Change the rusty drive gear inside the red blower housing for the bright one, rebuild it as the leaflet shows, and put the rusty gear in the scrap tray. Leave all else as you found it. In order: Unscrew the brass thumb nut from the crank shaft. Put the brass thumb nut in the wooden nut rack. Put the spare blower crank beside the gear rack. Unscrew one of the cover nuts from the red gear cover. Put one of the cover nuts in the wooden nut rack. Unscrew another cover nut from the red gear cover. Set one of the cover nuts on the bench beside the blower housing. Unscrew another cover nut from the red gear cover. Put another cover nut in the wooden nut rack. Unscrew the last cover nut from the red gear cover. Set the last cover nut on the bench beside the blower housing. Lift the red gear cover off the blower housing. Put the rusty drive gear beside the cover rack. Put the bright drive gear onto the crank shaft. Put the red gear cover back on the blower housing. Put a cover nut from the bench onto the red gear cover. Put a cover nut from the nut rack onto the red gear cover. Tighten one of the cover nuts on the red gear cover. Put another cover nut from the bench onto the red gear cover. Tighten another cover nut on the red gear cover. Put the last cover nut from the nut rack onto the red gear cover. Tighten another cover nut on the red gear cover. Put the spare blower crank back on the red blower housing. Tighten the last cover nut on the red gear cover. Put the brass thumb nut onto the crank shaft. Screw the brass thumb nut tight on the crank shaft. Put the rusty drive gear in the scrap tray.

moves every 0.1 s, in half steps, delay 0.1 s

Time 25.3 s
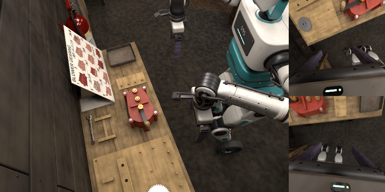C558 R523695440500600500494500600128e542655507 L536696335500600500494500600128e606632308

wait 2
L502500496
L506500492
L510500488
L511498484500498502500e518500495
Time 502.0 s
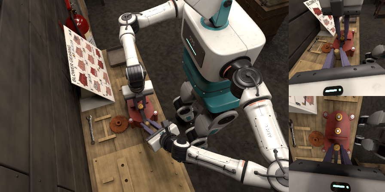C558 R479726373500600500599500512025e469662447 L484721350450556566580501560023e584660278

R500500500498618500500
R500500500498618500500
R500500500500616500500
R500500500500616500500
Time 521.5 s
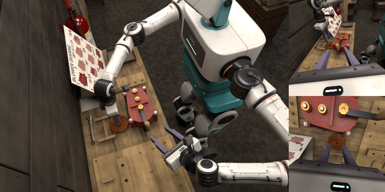C558 R448737363501600501530501405046e476664432 L500701329449553568580499560060e608656284

R500534500
hold
R500502500
hold
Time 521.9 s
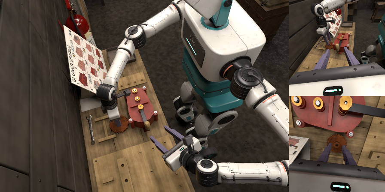C558 R448743363500600500530500404046e477668432 L500701329449553568580499560060e608656284

hold
R500512500
R500532500
R498542500
R498538500
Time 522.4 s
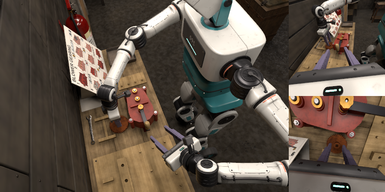C558 R448746363500600500529500404046e477670432 L500701329449553568580499560060e608656284

R500524500
R500510500
R500502500
hold
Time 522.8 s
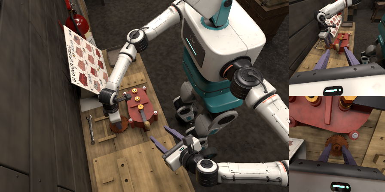C558 R448751363500600500529500404046e479672431 L500701329449553568580499560060e608656284

R500500500500500500460
R500500500500500500460
R500500500500500500460
R500500500500500500465
hold
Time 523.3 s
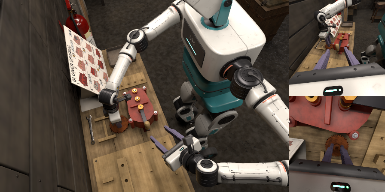C558 R448751363500600500529500404029e479673431 L500701329449553568580499560060e608656284

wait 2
R500484500
R500462500
R500434498
R500414498
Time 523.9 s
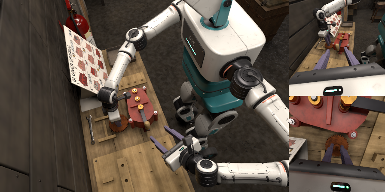C558 R448747363500600500529500404029e478671431 L499701329450553568580499560060e608656284

R500400500
R502390502
R505400527
R511422563
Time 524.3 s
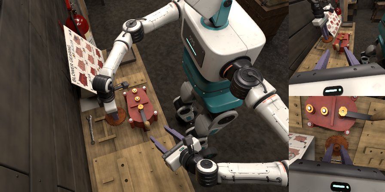C558 R448725364500600500530500404029e475661433 L500701329449553568580499560060e608656284

R512456596
R515486613
R519504617500500498500
R521508618
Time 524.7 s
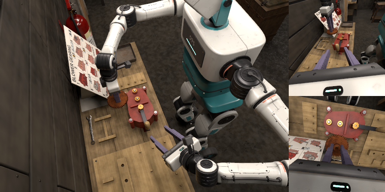C558 R451718385499600500530500404029e467657455 L500701329449553568580499560060e608656284

R518508619
R514510619
R506512619
R496512619
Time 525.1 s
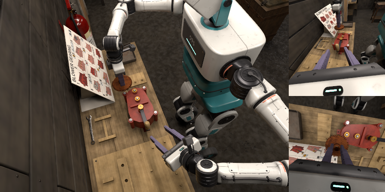C558 R455720410499600499530500405029e466659482 L500701329449553568580499560060e608656284

R488514618
R482514617
R480514616
R480514616
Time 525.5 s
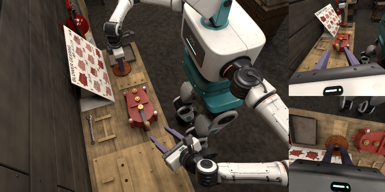C558 R451723436500600500530500404029e473661505 L500701329449553568580499560060e608656284

R478514616
R479512614
R479514614
R479514614
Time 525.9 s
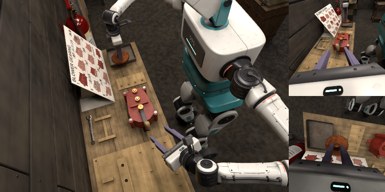C558 R447727461500600499530500405029e486661523 L500701329449553568580499560060e608656284

R483526603
R487546581
R490560551
R496560522
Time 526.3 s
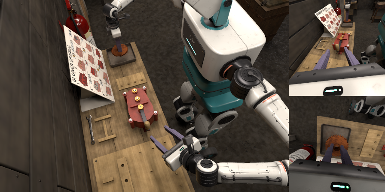C558 R443736482500600500530500404029e497662533 L500701329449553568580499560060e608656284

R499552504
R500544500
R500528498
hold
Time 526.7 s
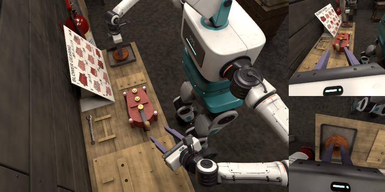C558 R443748483500600500530500404029e497665533 L500701329449553568580499560060e608656284

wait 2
R500496500
hold
R500500500
R500504500
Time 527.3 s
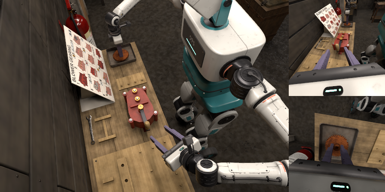C558 R443748483500600500530500404029e497665533 L500701329449553568580499560060e608656284

R500506500
R500506498
R500506498
R500504500
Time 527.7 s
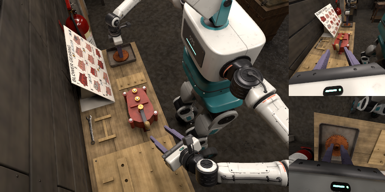C558 R443750483500600500530500404029e497666533 L500701329450553568580499560060e608656284

hold
R500496500
hold
hold
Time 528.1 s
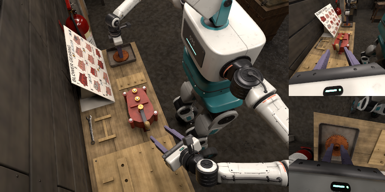C558 R443750483500600500530500404029e497666532 L500701329449553568580499560060e608656284

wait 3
R502500498500500500531
hold
R502500500
hold
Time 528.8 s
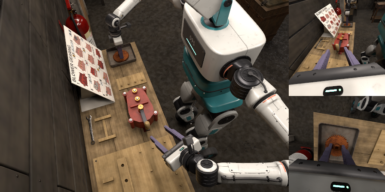C558 R443750483500600500530500404050e497666532 L500701329449553568580499560060e608656284

hold
hold
R500488500
R500466500
R502446500
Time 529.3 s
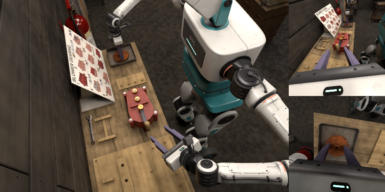C558 R443749483500600500530500404060e497666533 L500701329449553568580499560060e608656284

R507436503
R513426505
R519418506
R523418506
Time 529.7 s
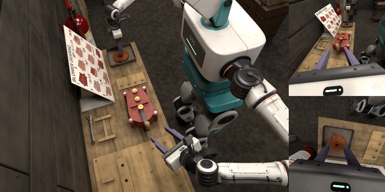C558 R444736484499600500530500404060e499662535 L500701329449553568580499560060e608656284

R521424506
R517436505
R513452505
R509472504
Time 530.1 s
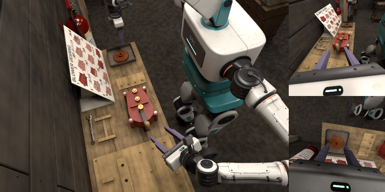C558 R449719485499600500530500404060e503659537 L500701329449553568580499560060e608656284

R504488501
hold
hold
hold
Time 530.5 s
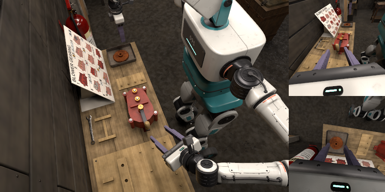C558 R450715485500600500530500404060e503658538 L500701329449553568580499560060e608656284

hold
hold
hold
hold
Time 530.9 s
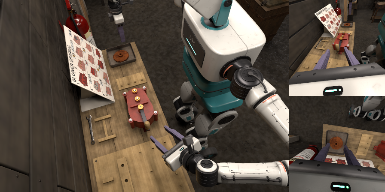C558 R450715485500600500530500404060e503658538 L500701329449553568580499560060e608656284

hold
hold
hold
hold
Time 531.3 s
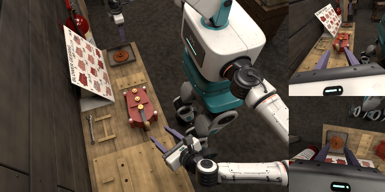C558 R450715485500600500530500404060e503658538 L500701329449553568580499560060e608656284

done
